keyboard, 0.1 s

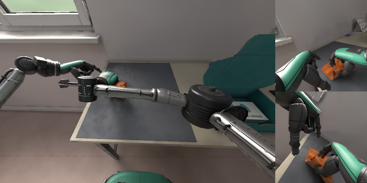R -152 354 355, -2 95 31, 14 -31 94, 32, tips 15 21 125, 24 68 126, 6 69 126, -10 41 66, -22 39 59. L -224 310 372, 58 82 -2, -40 26 -88, 61, tips 15 5 125, 15 -98 126, 7 -43 74, -10 -40 66, -21 -39 59. Base. Head 3 34. Camera 392, -1 74 67, 100 1 0

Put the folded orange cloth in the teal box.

R> k2 x10 thumb 0 1 0 index 0 -2 0 middle 0 -2 0 L> a7 r7 s2 q1 j1 x1
